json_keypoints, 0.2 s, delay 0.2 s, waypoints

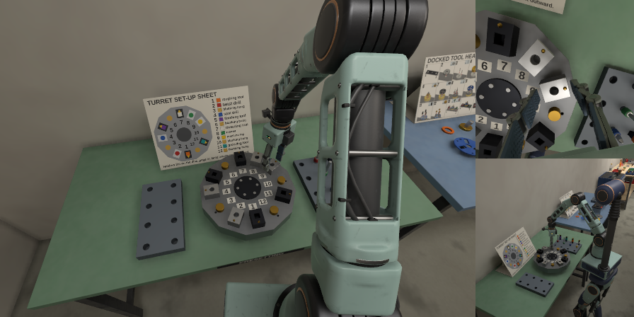R 531 24 99, 0 1 -100, 69 -72 0, 63. Base. Camera -2 138 723, 65 2 -76, 3 -100 0
{"arm": {"points": [530.9, 23.1, 218.8, 502.0, 53.6, 99.0, 559.5, -6.0, 98.6]}, "base": [0.0, 0.0, 0.000]}

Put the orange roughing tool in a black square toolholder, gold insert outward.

{"arm": {"points": [522.6, -7.1, 268.8, 501.2, 10.8, 149.0, 542.3, -23.9, 148.6]}, "base": [0.2, 0.0, 0.000]}
